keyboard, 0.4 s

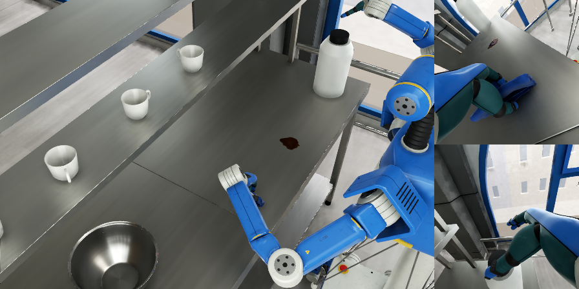R 536 868 1647, -49 65 58, 77 0 64, 96, tips 15 -13 123, 21 106 124, 4 106 125. L 109 1271 1038, 0 100 -1, -45 -1 -89, 26, tips 15 -27 124, 21 -67 125, 4 -69 125. Camera 1286, 0 70 72, 100 0 0

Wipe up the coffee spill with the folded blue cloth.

L> d1 r2 w1 x15
